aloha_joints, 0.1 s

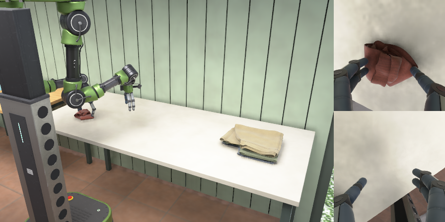R joints 26 -15 124 39 -96 111, 373 -287 177, 0 0 -100, -63 -78 -1, 100, tips 0 -59 146, 12 58 147, -12 58 147. L joints -17 -6 95 23 -80 109, 404 115 41, -3 27 -96, 8 -96 -27, 91, tips 0 55 145, 12 -54 147, -12 -53 146. Torso joints 758. Base. Camera -1003 -1319 856, 80 45 -39, 48 -88 -2
[-0.293, -0.110, 1.652, 0.399, -1.390, 1.909, 0.72, 0.000, 0.055, 0.145, 0.012, -0.054, 0.147, -0.012, -0.053, 0.146, 0.461, -0.265, 2.156, 0.688, -1.677, 1.943, 0.79, 0.000, -0.059, 0.146, 0.012, 0.058, 0.147, -0.012, 0.058, 0.147, 0.758, 0.000, 0.000, 0.000]

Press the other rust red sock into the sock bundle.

[-0.295, -0.108, 1.634, 0.400, -1.374, 1.905, 0.72, 0.000, 0.055, 0.145, 0.012, -0.054, 0.147, -0.012, -0.053, 0.147, 0.461, -0.266, 2.157, 0.688, -1.677, 1.943, 0.80, 0.000, -0.059, 0.146, 0.012, 0.058, 0.147, -0.012, 0.058, 0.147, 0.758, 0.000, 0.000, 0.000]
